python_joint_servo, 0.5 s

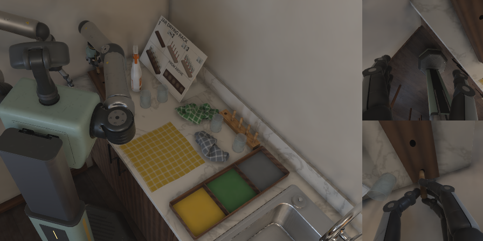R joints 99 -19 -121 38 -60 21 36, 693 130 1029, 26 13 -96, -50 87 -2, 10, tips 0 -13 144, 23 1 146, 0 15 147, -23 4 145. L joints 140 37 -139 128 -56 22 -100, 432 222 1094, 0 0 -100, 0 -100 0, 126, tips 0 76 145, 23 -74 147, 0 -74 147, -23 -74 147. Torso joints 814. Base. Camera -668 -554 2320, 64 9 -76, 22 -97 8
right.servo_j([1.732, -0.330, -2.108, 0.671, -1.041, 0.372, 0.625])
right.gripper.move(0.010)
right.move_thumb(0.000, -0.013, 0.144)
right.move_index(0.023, 0.001, 0.146)
right.move_middle(0.000, 0.015, 0.147)
right.move_ring(-0.023, 0.004, 0.145)
left.servo_j([2.445, 0.651, -2.429, 2.232, -0.979, 0.377, -1.742])
left.gripper.move(0.126)
left.move_thumb(0.000, 0.076, 0.145)
left.move_index(0.023, -0.074, 0.147)
left.move_middle(0.000, -0.074, 0.147)
left.move_ring(-0.023, -0.074, 0.147)
torso.move(0.814)
base.move(0.000, 0.000, 0.000)

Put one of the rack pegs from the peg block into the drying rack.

right.servo_j([1.721, -0.265, -2.056, 0.726, -1.009, 0.358, 0.627])
right.gripper.move(0.000)
right.move_thumb(0.000, -0.009, 0.143)
right.move_middle(0.000, 0.010, 0.145)
left.servo_j([2.446, 0.652, -2.429, 2.233, -0.979, 0.377, -1.742])
